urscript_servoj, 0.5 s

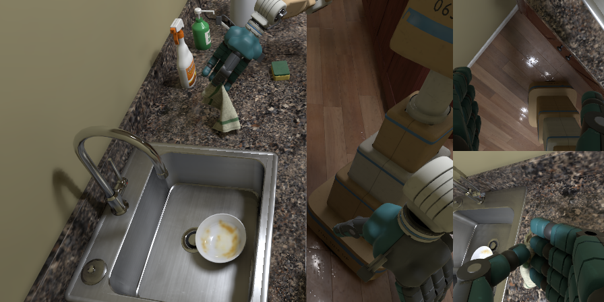R joints 3 49 116 -151 68 -24, 569 -446 1049, 73 -11 -67, -51 -75 -43, 0, tips 0 -11 176, 43 13 182, 14 13 182, -14 13 182, -43 13 182. L joints 53 15 64 18 -115 99, 651 242 1037, 0 0 -100, 0 -100 0, 156, tips 0 97 180, 43 -93 183, 14 -93 183, -14 -93 183, -43 -93 183. Torso joints 630. Camera 974 258 1650, -32 -56 -77, -81 58 -8
servoj([0.0494, 0.8507, 2.0318, -2.6364, 1.1783, -0.4188]) # right
rq_move(255) # right
set_thumb([0.000, -0.011, 0.176]) # right
set_index([0.043, 0.013, 0.182]) # right
set_middle([0.014, 0.013, 0.182]) # right
set_ring([-0.014, 0.013, 0.182]) # right
set_little([-0.043, 0.013, 0.182]) # right
servoj([0.9216, 0.2659, 1.1140, 0.3072, -2.0014, 1.7338]) # left
rq_move(0) # left
set_thumb([0.000, 0.097, 0.180]) # left
set_index([0.043, -0.093, 0.183]) # left
set_middle([0.014, -0.093, 0.183]) # left
set_ring([-0.014, -0.093, 0.183]) # left
set_little([-0.043, -0.093, 0.183]) # left
set_torso([0.630])

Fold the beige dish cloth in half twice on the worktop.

servoj([0.0042, 0.8758, 2.0632, -2.6039, 1.1466, -0.4163]) # right
set_thumb([0.000, -0.001, 0.172]) # right
set_index([0.043, 0.008, 0.180]) # right
set_middle([0.014, 0.008, 0.180]) # right
set_ring([-0.014, 0.008, 0.180]) # right
set_little([-0.043, 0.008, 0.180]) # right
servoj([0.9213, 0.2658, 1.1149, 0.3074, -2.0020, 1.7340]) # left
